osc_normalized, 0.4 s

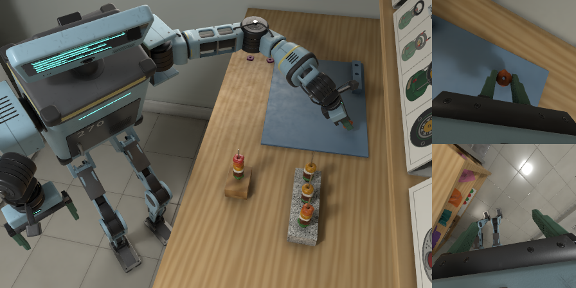R 431 -291 243, 0 0 -100, 0 -100 0, 110. L 566 665 49, 34 46 -82, 80 -60 0, 29. Base. Camera 1048 -246 1055, -53 38 -76, 62 78 -4

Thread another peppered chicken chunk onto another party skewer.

[0.000, 0.000, 0.000, 0.000, 0.000, 0.000, -1.00, 0.052, -0.178, 0.461, 0.001, -0.003, -0.153, 0.61, 0.000, 0.000, 0.000]
